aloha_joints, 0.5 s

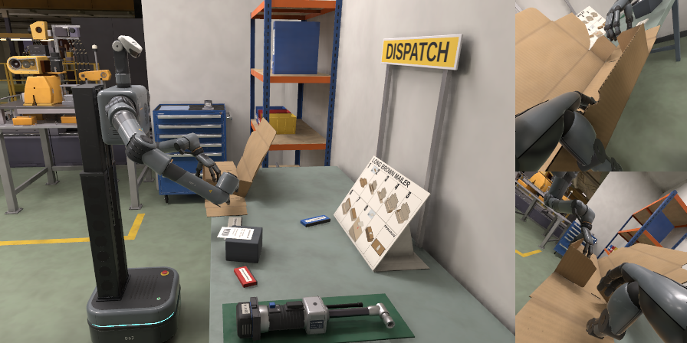R joints 32 66 -60 63 -25 70 63, 525 -293 904, 5 43 -90, 11 89 44, 53, tips 17 12 124, 27 81 125, 6 81 124, -16 82 121. L joints -7 19 -42 124 2 -68 15, 417 39 868, 0 -3 -100, -86 51 -1, 96, tips 18 8 122, 29 -106 123, 6 -107 125, -18 -107 121. Torso joints 726. Base. Camera 497 -1814 1522, 10 94 -31, 100 -10 1
[-0.129, 0.339, -0.725, 2.166, 0.032, -1.195, 0.266, 1.00, 0.018, 0.008, 0.122, 0.029, -0.106, 0.123, 0.006, -0.107, 0.125, -0.018, -0.107, 0.121, 0.553, 1.159, -1.045, 1.103, -0.437, 1.222, 1.095, 0.55, 0.017, 0.012, 0.124, 0.027, 0.081, 0.125, 0.006, 0.081, 0.124, -0.016, 0.082, 0.121, 0.726, 0.000, 0.000, 0.000]

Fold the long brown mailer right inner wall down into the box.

[-0.114, 0.333, -0.720, 2.137, 0.066, -1.246, 0.267, 0.87, 0.017, 0.008, 0.122, 0.029, -0.106, 0.123, 0.006, -0.087, 0.127, -0.018, -0.107, 0.121, 0.188, 1.335, -0.899, 1.185, -0.097, 1.340, 0.848, 0.86, 0.017, -0.004, 0.124, 0.028, 0.096, 0.125, 0.006, 0.097, 0.124, -0.017, 0.097, 0.121, 0.725, 0.000, 0.000, 0.000]
